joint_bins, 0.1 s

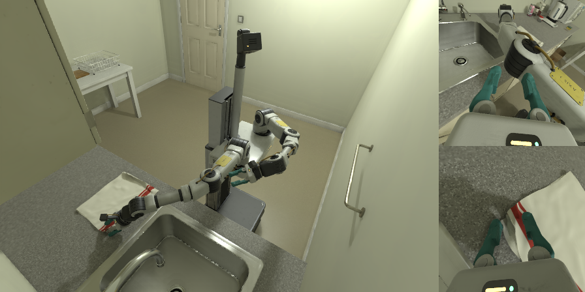R joints 82 88 -85 47 72 42 163, -215 -807 935, -57 -46 -68, -82 39 41, 34. L joints -32 84 103 59 143 -59 -56, 157 -417 1113, -72 -60 -35, -65 76 4, 36. Torso joints 621. Camera 415 -995 1837, -38 66 -65, 85 52 3

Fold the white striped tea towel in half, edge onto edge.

128 128 128 128 128 128 128 120 128 128 128 128 128 128 128 127 128
